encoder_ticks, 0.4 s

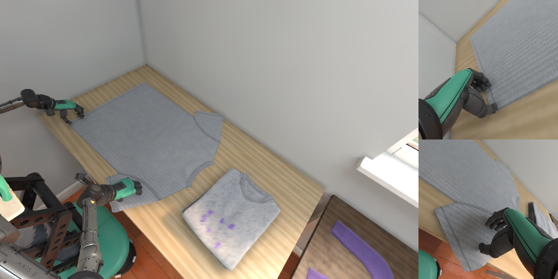R joints 23 72 -74 130 -1 -58 85, 312 -216 20, 0 -1 -100, 100 1 0, 45, tips 15 17 124, 21 77 125, 4 77 125, -12 78 122, -28 80 109. L joints -19 30 2 116 21 -56 13, 385 302 17, 0 -2 -100, -100 -1 0, 44, tips 15 -17 124, 21 -76 126, 4 -76 125, -12 -77 122, -28 -79 109. Torso joints 346. Base. Camera 208 -628 887, 52 32 -79, 64 -76 11
2313,2870,1205,3532,2036,1393,3017,45,15,17,124,21,77,125,4,77,125,-12,78,122,-28,80,109,1827,2384,2076,3370,2292,1408,2200,44,15,-17,124,21,-76,126,4,-76,125,-12,-77,122,-28,-79,109,346,0,0,2048

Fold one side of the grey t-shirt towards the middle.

2310,2864,1204,3524,2032,1396,3018,45,15,16,124,21,77,125,4,78,125,-12,78,122,-28,80,109,1829,2383,2073,3360,2292,1414,2197,44,15,-18,124,21,-76,126,4,-77,125,-12,-77,122,-28,-79,109,346,0,0,2048
